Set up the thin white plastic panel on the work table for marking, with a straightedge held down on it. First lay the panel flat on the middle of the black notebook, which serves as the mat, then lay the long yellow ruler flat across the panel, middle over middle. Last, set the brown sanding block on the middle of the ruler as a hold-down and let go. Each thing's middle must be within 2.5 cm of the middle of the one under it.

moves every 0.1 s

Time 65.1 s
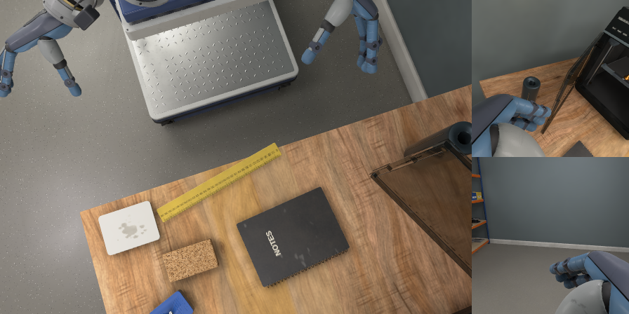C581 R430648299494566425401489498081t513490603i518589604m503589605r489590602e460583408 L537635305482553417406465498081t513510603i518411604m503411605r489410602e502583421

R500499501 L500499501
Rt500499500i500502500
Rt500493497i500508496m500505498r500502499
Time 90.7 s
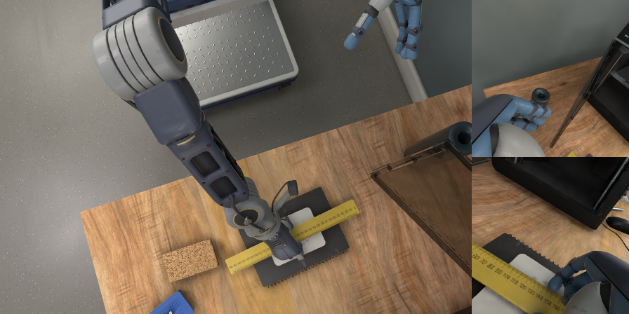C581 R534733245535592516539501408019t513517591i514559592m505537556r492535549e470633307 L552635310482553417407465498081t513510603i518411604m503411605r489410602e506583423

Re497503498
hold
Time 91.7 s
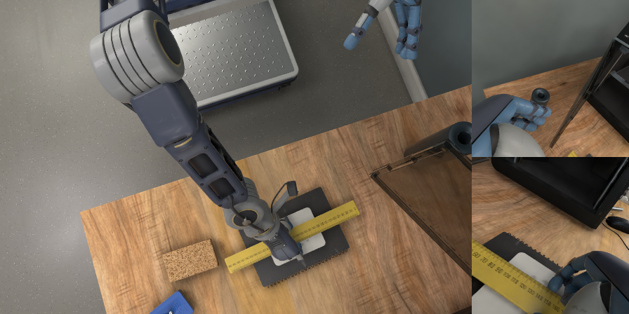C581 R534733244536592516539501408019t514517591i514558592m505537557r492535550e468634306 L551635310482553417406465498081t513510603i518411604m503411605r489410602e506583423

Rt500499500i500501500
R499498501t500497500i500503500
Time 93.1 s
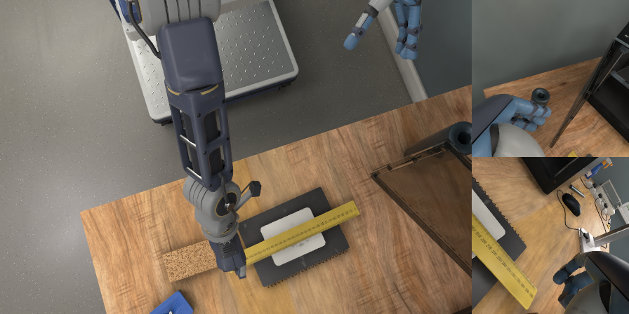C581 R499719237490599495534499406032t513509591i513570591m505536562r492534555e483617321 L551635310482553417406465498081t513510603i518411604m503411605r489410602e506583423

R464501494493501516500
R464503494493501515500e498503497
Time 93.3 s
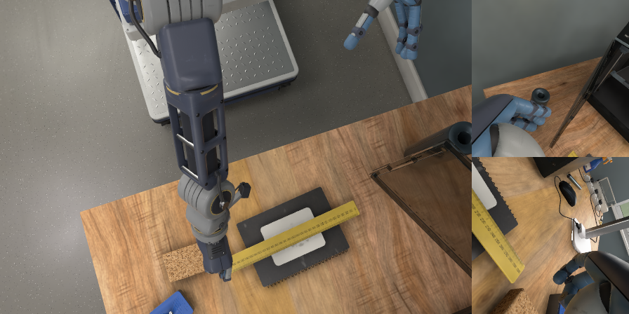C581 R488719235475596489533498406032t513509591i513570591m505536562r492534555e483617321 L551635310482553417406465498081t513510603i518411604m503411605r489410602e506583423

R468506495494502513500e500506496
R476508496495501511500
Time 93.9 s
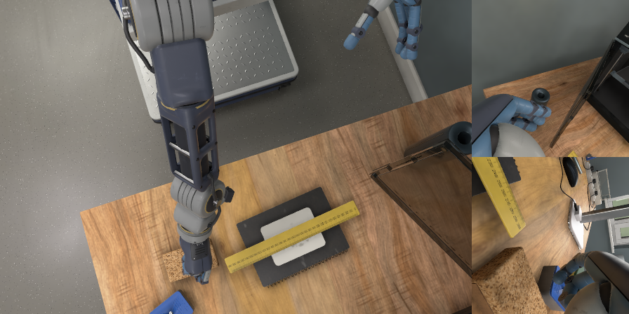C581 R478725233461591484531496405032t513509591i513570591m505536562r492534555e481621318 L551635310482553417406465498081t513510603i518411604m503411605r489410602e506583423

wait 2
Ri500500502m500500501
Rt501497506i500505508m500501510r500499505
Rt502491511i502512513m499508527r499502523
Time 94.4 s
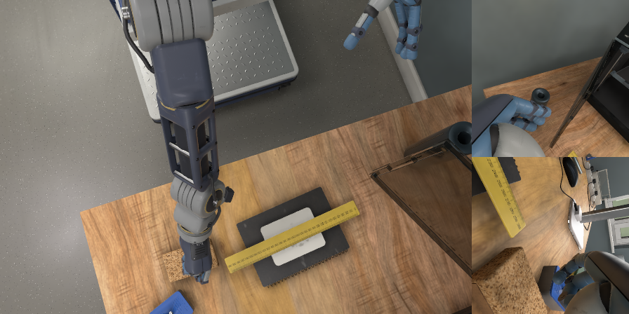C581 R478725233461591484531496405033t513508592i513571594m505536564r492533556e481621317 L551635310482553417406465498081t513510603i518411604m503411605r489410602e506583423

Rt501485512i503515511m498532540r498524543
Rt500485507i504511506m498550533r498548542
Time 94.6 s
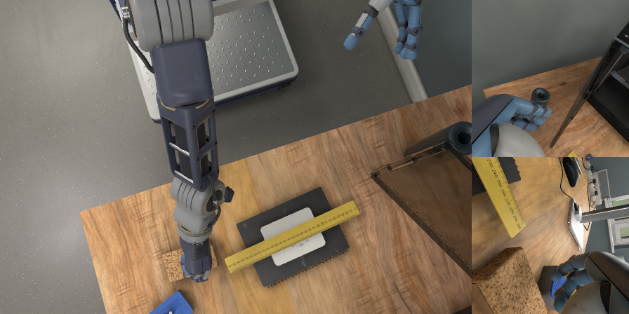C581 R478725233461591484531496405051t514500602i514583604m504543589r491535578e481621317 L551635310482553417406465498081t513510603i518411604m503411605r489410602e506583423

Rt500490501m499546516r499550525
Rt499495499i502502500m500523502r500532507
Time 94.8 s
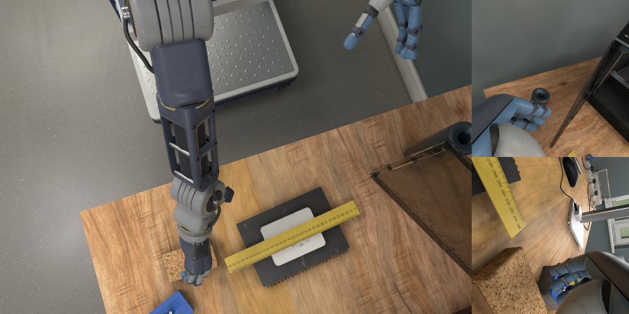C581 R478725233461591484531496405079t514492604i517588605m503580606r490572604e481621317 L551635310482553417406465498081t513510603i518411604m503411605r489410602e506583423

Rm500510499r500515498
Rr500509498
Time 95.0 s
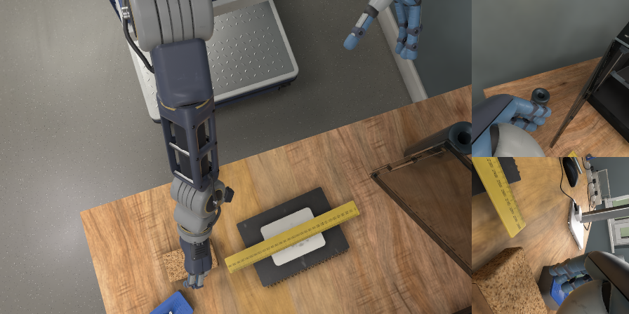C581 R478725233461591484531496405081t513490603i517588605m503586605r490584604e481621317 L551635310482553417406465498081t513510603i518411604m503411605r489410602e506583423

Rt500501500m500502500r500505498
R500500501t500501500
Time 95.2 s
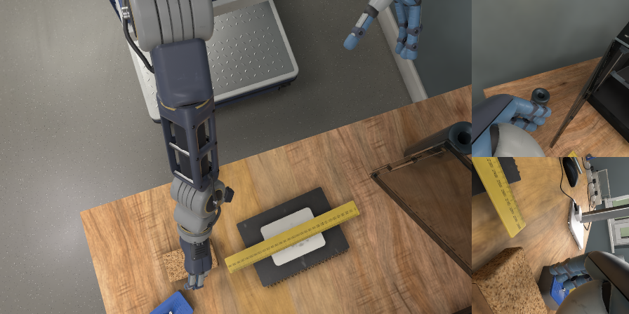C581 R478725233461591484531496405081t513490603i518588604m503589605r490589602e481621317 L551635310482553417406465498081t513510603i518411604m503411605r489410602e506583423

R499503500
R498507499
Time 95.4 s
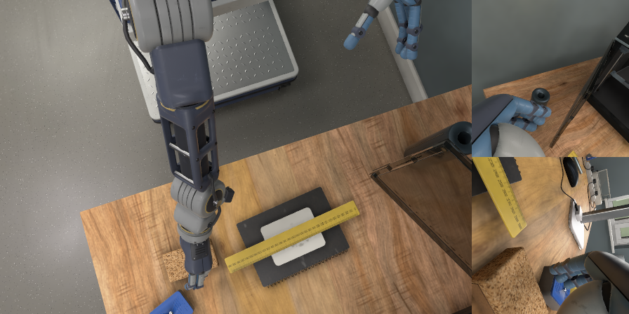C581 R478726233461591484531496405081t513491603i518589604m503588605r490589602e480621317 L551635310482553417406465498081t513510603i518411604m503411605r489410602e506583423

R498509499
R499513499
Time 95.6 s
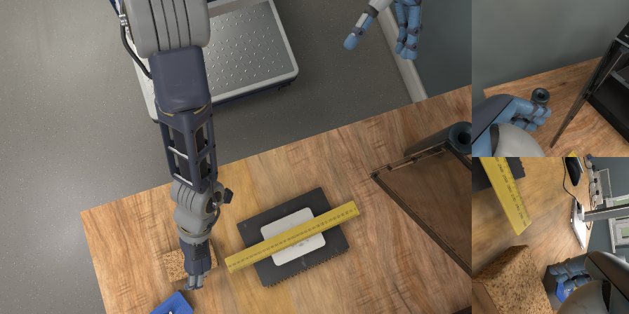C581 R478728233461591484532496405081t513490603i518589604m503588605r490589602e479623316 L551635310482553417406465498081t513510603i518411604m503411605r489410602e506583423

R499516499
R500515500
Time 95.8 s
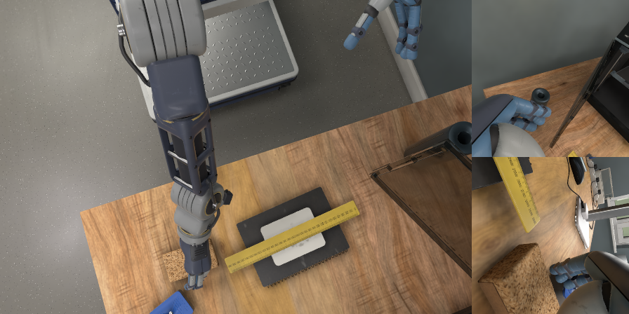C581 R478732232461591484532496405081t513490603i518589604m503588605r490589602e478625314 L551635310482553417406465498081t513510603i518411604m503411605r489410602e506583423

R499512501
R500506501
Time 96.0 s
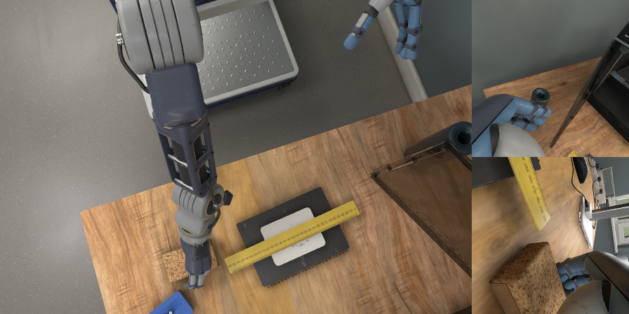C581 R477735232461591484531496405081t513490603i518589604m503588605r490589602e477627312 L551635310482553417406465498081t513510603i518411604m503411605r489410602e506583423

Re505502500
hold
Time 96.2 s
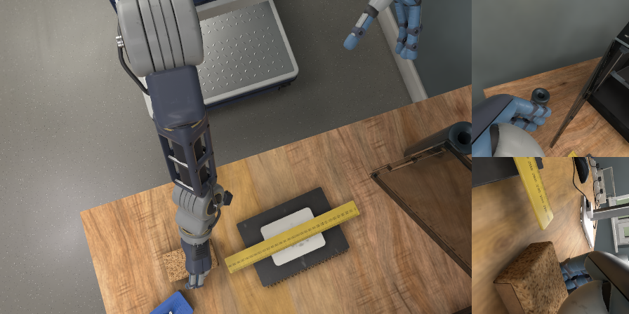C581 R477735232461591484531496405081t513490603i518589604m503588605r490589602e478628312 L551635310482553417406465498081t513510603i518411604m503411605r489410602e506583423

R500499501500500501500
R499499500
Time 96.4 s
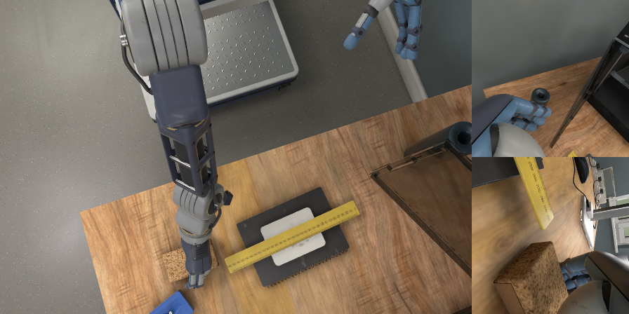C581 R477735232461590484531497405081t513490603i518589604m503588605r490589602e479628312 L551635310482553417406465498081t513510603i518411604m503411605r489410602e506583423

hold
hold
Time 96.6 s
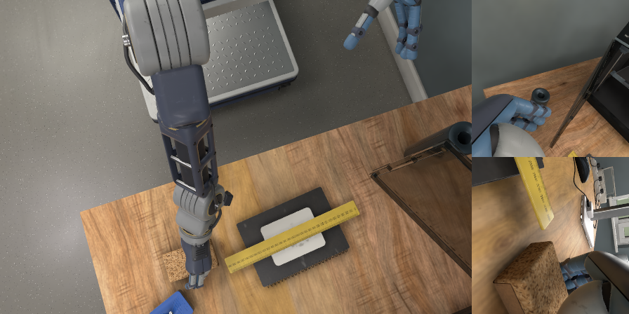C581 R477735232460590484531497405081t513490603i518589604m503588605r490589602e479628312 L551635310482553417406465498081t513510603i518411604m503411605r489410602e506583423

hold
Rt500514501i500491501m500490500r500489500
Rt500517501i500488501m500488500r500487500
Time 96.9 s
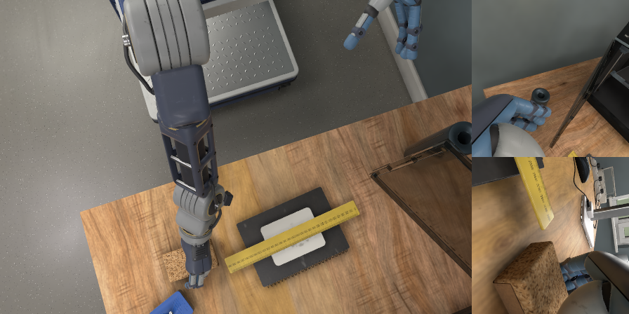C581 R477735232460590484531497405074t513497604i517583606m503584605r490583602e479628312 L551635310482553417406465498081t513510603i518411604m503411605r489410602e506583423

Ri500488500m500488500r500487500
Rt500505500i500490500m500489500r500494500
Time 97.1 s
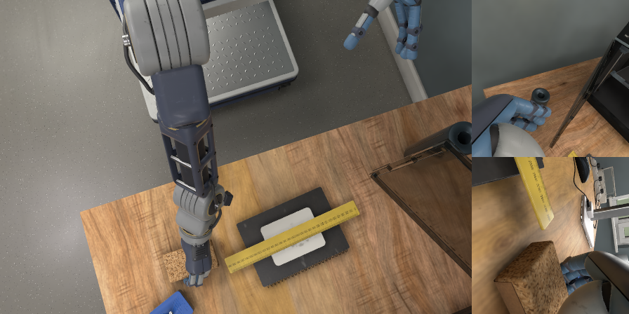C581 R477735232460590484531497405060t513504604i517576605m503577605r490576602e479628312 L551635310482553417406465498081t513510603i518411604m503411605r489410602e506583423

Ri500501500m500495500r500499500
Rt500510500i500499500m501500500r500499500
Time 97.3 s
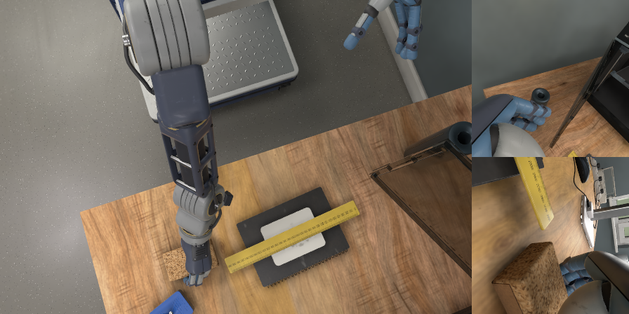C581 R477735232460590484531497405060t513502604i517576606m503574605r490575602e479628312 L551635310482553417406465498081t513510603i518411604m503411605r489410602e506583423

Rt500520499i500496500m501500500r500498500
Rt501526497i500489500m500497499r500497500
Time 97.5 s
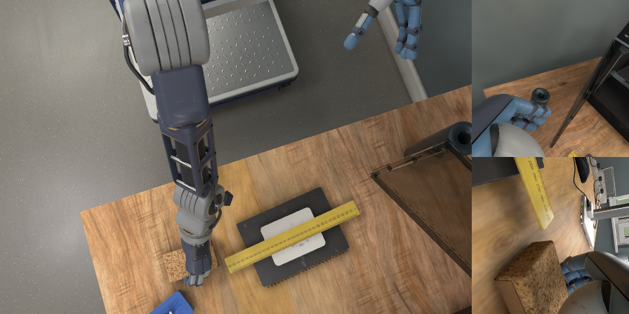C581 R477735232460590484531497405058t513506604i518576605m504577605r490576602e479628312 L551635310482553417406465498081t513510603i518411604m503411605r489410602e506583423

Rt500523497i500488500m500494499
Rm500493499r500495501
Ri500487500
hold
Rr500496500
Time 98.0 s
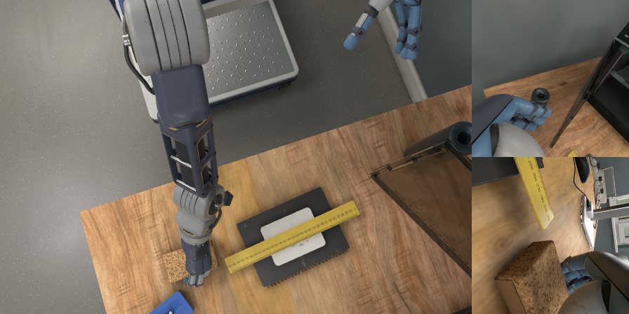C581 R477735232460590484531497405057t513507604i518576605m503576605r490576602e479628312 L551635310482553417406465498081t513510603i518411604m503411605r489410602e506583423

R500497501
R500491501
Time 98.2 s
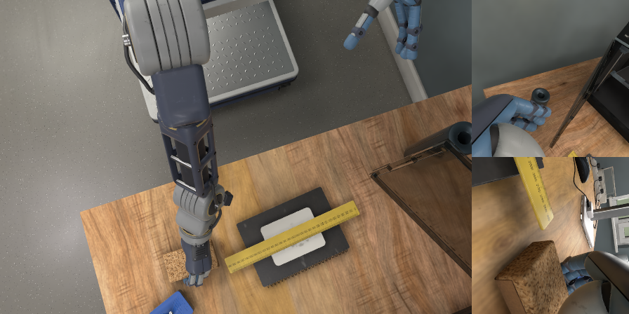C581 R477735232460590484531497405057t513507604i518576605m503576605r490576602e479628312 L551635310482553417406465498081t513510603i518411604m503411605r489410602e506583423

R500484501
R502477502
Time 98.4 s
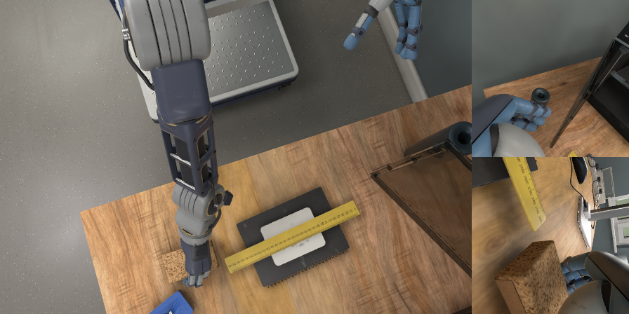C581 R477732232460590484531497405057t513507604i518576605m503576605r490576602e480626314 L551635310482553417406465498081t513510603i518411604m503411605r489410602e506583423

R507473503
R516471505500499500500
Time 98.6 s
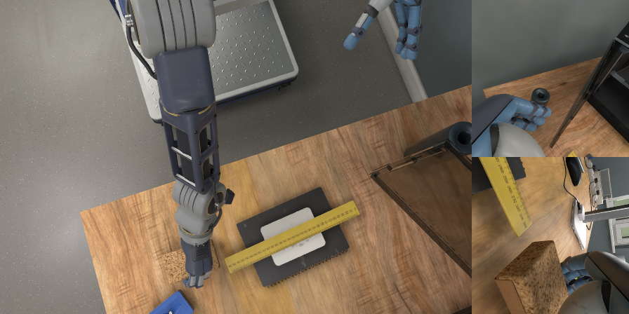C581 R479726232460590484531497405057t513507604i518576605m503576605r490576602e482622317 L551635310482553417406465498081t513510603i518411604m503411605r489410602e506583423

R525473507500498500500
R535479510500498500500e546499528
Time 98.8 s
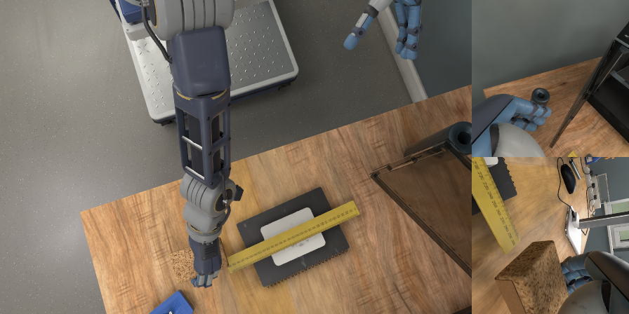C581 R484720234461590483533497406057t513507604i518576605m503576605r490576602e488619322 L551635310482553417406465498081t513510603i518411604m503411605r489410602e506583423

R542488512500498500500e563513533
R547493512500498500500e570527538
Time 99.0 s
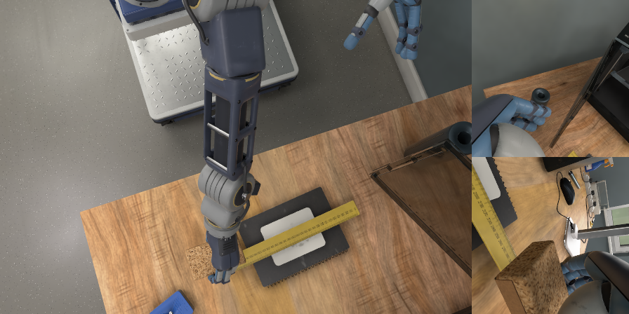C581 R494717236461591483534497406057t513507604i518576605m503576605r490576602e502622329 L551635310482553417406465498081t513510603i518411604m503411605r489410602e506583423

R548495513500498500500e565534539 L500499501
R548496513499498500500e553535537
